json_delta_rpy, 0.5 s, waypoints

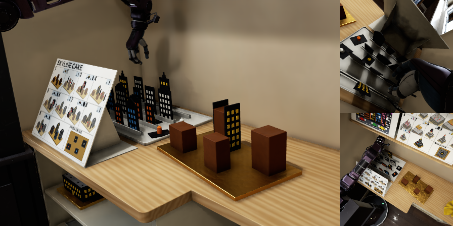R 151 -669 231, 6 -40 -91, 3 91 -40, 24, tips 12 21 105, 20 58 105, 6 58 105, -9 33 55, -18 33 50. Base. Camera -1146 71 486, 80 -52 -31, -56 -82 -8

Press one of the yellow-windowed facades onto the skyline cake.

{"arm": {"position": {"x": 1.1, "y": 0.0, "z": 0.4}, "rotation": {"roll": 0.0, "pitch": 0.2, "yaw": 0.0}, "thumb": {"thumb_x": 0.1, "thumb_y": -0.1, "thumb_z": 0.0}, "middle": {"middle_x": 0.0, "middle_y": 0.1, "middle_z": 0.0}, "ring": {"ring_x": 0.0, "ring_y": 0.0, "ring_z": -0.5}, "little": {"little_x": 0.2, "little_y": 0.1, "little_z": -0.7}}, "base": {"forward": 32.9, "left": 5.4, "turn_left": 7.2}}
